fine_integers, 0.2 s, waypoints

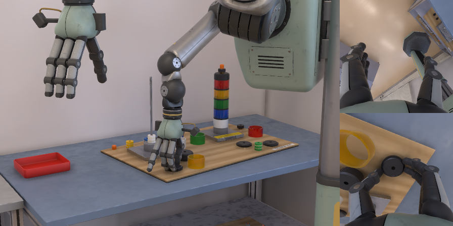R 426 -182 27, 0 7 -100, 9 99 7, 48, tips 0 -41 144, 23 23 147, 0 25 146, -23 92 138. L 337 447 405, 0 0 -100, 0 -100 0, 126, tips 0 76 145, 23 -74 147, 0 -74 147, -23 -74 147. Base. Camera -246 1357 608, 39 -89 -24, -92 -40 0
42619,-18153,2735,1465,31361,1059,4805,0,-4081,14444,2303,2262,14659,0,2494,14630,-2303,9205,13784,33732,44690,40538,31397,4,-22,12610,0,7573,14486,2303,-7409,14653,0,-7409,14653,-2303,-7409,14653,0,0,0

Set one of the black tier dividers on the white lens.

42579,-18067,3134,1418,31366,1398,2957,0,-3402,14485,2303,1983,14674,0,2175,14620,-2303,9063,13888,33809,44662,40529,31407,4,-17,12610,0,7573,14486,2303,-7409,14653,0,-7410,14652,-2303,-7410,14652,7,42,11
